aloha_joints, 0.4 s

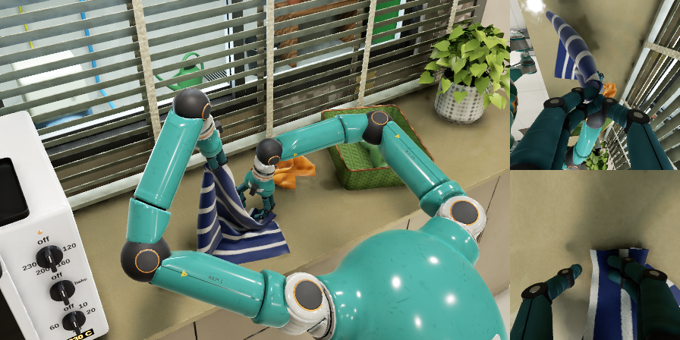R joints 135 34 -88 86 -82 74 49, 536 86 25, 22 13 -97, -82 -51 -25, 36, tips 0 -28 145, 12 26 146, -12 26 146. L joints 142 88 -56 98 120 -105 -123, 441 235 325, 33 -31 -89, 94 6 32, 0, tips 0 6 144, 12 -5 147, -12 1 145. Torso joints 361. Base. Camera -439 632 1055, 68 -39 -62, -51 -86 -1
[2.486, 1.533, -0.976, 1.709, 2.103, -1.840, -2.142, 0.00, 0.000, 0.006, 0.144, 0.012, -0.005, 0.147, -0.012, 0.001, 0.145, 2.349, 0.596, -1.530, 1.501, -1.436, 1.290, 0.856, 0.29, 0.000, -0.028, 0.145, 0.012, 0.026, 0.146, -0.012, 0.026, 0.146, 0.361, 0.000, 0.000, 0.000]

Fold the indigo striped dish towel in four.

[2.486, 1.534, -0.976, 1.709, 2.103, -1.840, -2.143, 0.00, 0.000, -0.002, 0.140, 0.012, 0.003, 0.143, -0.012, 0.005, 0.143, 2.362, 0.575, -1.504, 1.408, -1.339, 1.388, 0.766, 0.30, 0.000, -0.028, 0.146, 0.012, 0.026, 0.146, -0.012, 0.026, 0.146, 0.361, 0.000, 0.000, 0.000]
